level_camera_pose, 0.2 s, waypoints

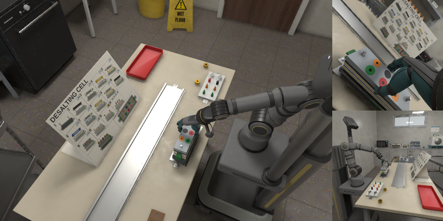R 90 938 580, 0 100 -3, -93 2 37, 51, tips 14 7 105, 18 71 105, 3 70 105. Base. Camera 1033, 0 80 60, 100 0 0
R522734395500600497407502537051t500500500i500500500m500500500 B500500500

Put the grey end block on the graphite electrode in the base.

R522734395500600497407502537037t498502500m500500501
